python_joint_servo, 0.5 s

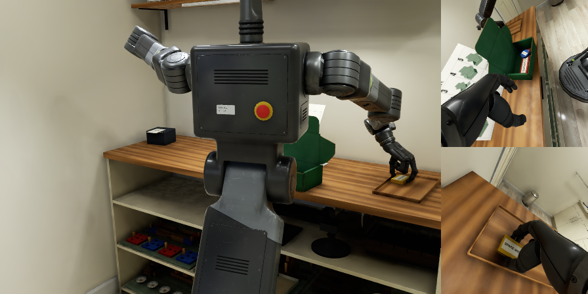R joints 67 23 -89 32 55 -90 129, 548 -408 843, -1 0 -100, -39 -92 0, 40, tips 15 19 124, 24 74 125, 6 74 125, -10 40 63, -21 40 57. L joints 117 51 -142 102 -47 36 123, 432 238 996, -3 10 -99, -26 96 10, 62, tips 15 -8 125, 24 -86 126, 6 -86 125, -10 -41 66, -21 -39 60. Torso joints 391. Base. Camera -1100 -349 1367, 90 37 -25, 37 -93 -3
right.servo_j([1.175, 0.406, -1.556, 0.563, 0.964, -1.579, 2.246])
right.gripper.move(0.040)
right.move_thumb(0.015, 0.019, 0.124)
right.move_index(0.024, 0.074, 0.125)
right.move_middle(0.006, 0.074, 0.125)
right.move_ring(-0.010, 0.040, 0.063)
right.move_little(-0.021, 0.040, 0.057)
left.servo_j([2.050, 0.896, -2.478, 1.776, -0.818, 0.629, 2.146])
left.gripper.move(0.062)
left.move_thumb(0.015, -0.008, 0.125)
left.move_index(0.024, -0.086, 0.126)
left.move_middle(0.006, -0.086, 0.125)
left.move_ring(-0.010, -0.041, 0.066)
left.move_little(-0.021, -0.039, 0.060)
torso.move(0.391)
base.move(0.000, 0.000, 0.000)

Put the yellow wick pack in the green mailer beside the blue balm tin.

right.servo_j([1.238, 0.683, -1.608, 1.246, 0.972, -1.774, 2.452])
right.gripper.move(0.024)
right.move_thumb(0.016, 0.037, 0.121)
right.move_index(0.023, 0.063, 0.123)
right.move_middle(0.006, 0.064, 0.122)
right.move_ring(-0.010, 0.040, 0.058)
right.move_little(-0.021, 0.040, 0.053)
left.servo_j([2.053, 0.897, -2.478, 1.778, -0.818, 0.630, 2.147])
left.gripper.move(0.063)
left.move_index(0.024, -0.085, 0.126)
left.move_little(-0.021, -0.039, 0.059)
